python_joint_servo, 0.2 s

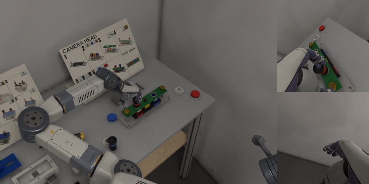R joints 117 13 -83 93 -100 96 -101, 519 42 274, 0 0 -100, 100 0 0, 96, tips 15 -12 123, 21 106 124, 4 106 125, -13 107 122, -28 104 102. L joints 69 142 -72 114 114 -51 -12, 212 626 139, -1 0 -100, -95 -30 1, 59, tips 15 -10 124, 24 -84 126, 6 -84 126, -10 -40 66, -21 -39 59. Torso joints 606. Base. Camera -17 -206 1097, 21 67 -72, 95 -30 0
right.servo_j([2.040, 0.228, -1.444, 1.630, -1.738, 1.667, -1.757])
right.gripper.move(0.096)
right.move_thumb(0.015, -0.012, 0.123)
right.move_index(0.021, 0.106, 0.124)
right.move_middle(0.004, 0.106, 0.125)
right.move_ring(-0.013, 0.107, 0.122)
right.move_little(-0.028, 0.104, 0.102)
left.servo_j([1.200, 2.484, -1.265, 1.982, 1.985, -0.891, -0.207])
left.gripper.move(0.059)
left.move_thumb(0.015, -0.010, 0.124)
left.move_index(0.024, -0.084, 0.126)
left.move_middle(0.006, -0.084, 0.126)
left.move_ring(-0.010, -0.040, 0.066)
left.move_little(-0.021, -0.039, 0.059)
torso.move(0.606)
base.move(0.000, 0.000, 0.000)

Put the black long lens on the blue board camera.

right.servo_j([2.040, 0.226, -1.444, 1.630, -1.738, 1.667, -1.756])
left.servo_j([1.197, 2.539, -1.263, 2.077, 1.835, -0.863, 0.070])
left.move_thumb(0.016, -0.010, 0.124)
left.move_index(0.024, -0.084, 0.125)
left.move_ring(-0.010, -0.040, 0.065)
